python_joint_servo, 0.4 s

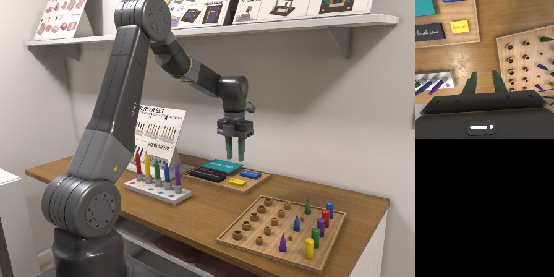R joints -6 39 76 0 66 5, 603 -11 169, 0 0 -100, 1 -100 0, 34. Torso joints 480. Base. Camera -267 -615 529, 74 61 -27, 63 -78 -4
arm.servo_j([-0.099, 0.675, 1.319, 0.004, 1.144, 0.092])
arm.gripper.move(0.034)
torso.move(0.480)
base.move(0.000, 0.000, 0.000)

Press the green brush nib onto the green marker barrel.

arm.servo_j([0.084, 0.758, 1.204, -0.001, 1.174, -0.088])
